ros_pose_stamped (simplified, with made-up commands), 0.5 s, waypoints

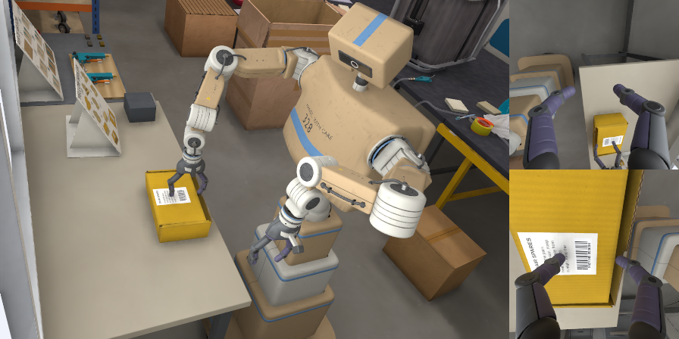R 424 -156 890, -2 0 -100, -100 9 2, 79, tips 0 -53 146, 0 42 147. L 361 271 1035, 18 -1 -98, 98 0 18, 59, tips 0 38 146, 0 -38 147. Base. Camera 879 869 1942, -44 -65 -62, -89 40 21
right_pose: {position: {x: 0.4240, y: -0.1556, z: 0.8895}, orientation: {x: 0.674, y: -0.739, z: -0.009, w: 0.006}}
right_gripper: {position: 0.0787}
right_thumb: {thumb_x: 0.0000, thumb_y: -0.0534, thumb_z: 0.1456}
right_index: {index_x: 0.0000, index_y: 0.0420, index_z: 0.1466}
left_pose: {position: {x: 0.3612, y: 0.2713, z: 1.0352}, orientation: {x: 0.706, y: 0.703, z: 0.060, w: 0.065}}
left_gripper: {position: 0.0590}
left_thumb: {thumb_x: 0.0000, thumb_y: 0.0379, thumb_z: 0.1459}
left_index: {index_x: 0.0000, index_y: -0.0376, index_z: 0.1466}
base: {forward: 0.0000, left: 0.0000, turn_left: 0.000}

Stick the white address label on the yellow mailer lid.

right_pose: {position: {x: 0.4743, y: -0.1608, z: 0.8895}, orientation: {x: 0.673, y: -0.739, z: 0.000, w: 0.001}}
right_gripper: {position: 0.0695}
right_thumb: {thumb_x: 0.0000, thumb_y: -0.0435, thumb_z: 0.1461}
right_index: {index_x: 0.0000, index_y: 0.0416, index_z: 0.1467}
left_gripper: {position: 0.0592}
left_thumb: {thumb_x: 0.0000, thumb_y: 0.0382, thumb_z: 0.1460}
left_index: {index_x: 0.0000, index_y: -0.0382, index_z: 0.1467}
base: {forward: 0.0000, left: -0.0003, turn_left: -0.001}
